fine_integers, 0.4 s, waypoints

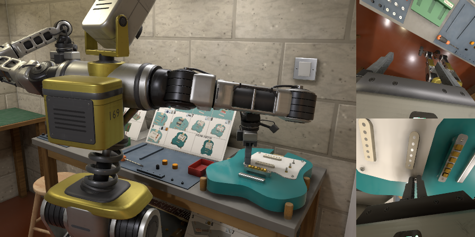R 388 -359 67, 0 0 -100, -98 -20 0, 8. L 305 371 322, 0 0 -100, 0 -100 0, 110. Base. Camera -687 -487 503, 90 34 -26, 36 -93 1
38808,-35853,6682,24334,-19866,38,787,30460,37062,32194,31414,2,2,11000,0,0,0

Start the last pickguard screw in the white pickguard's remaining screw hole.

38809,-35847,6643,16204,-26907,57,0,30458,37040,32164,31414,5,0,11000,-1,-1,-3
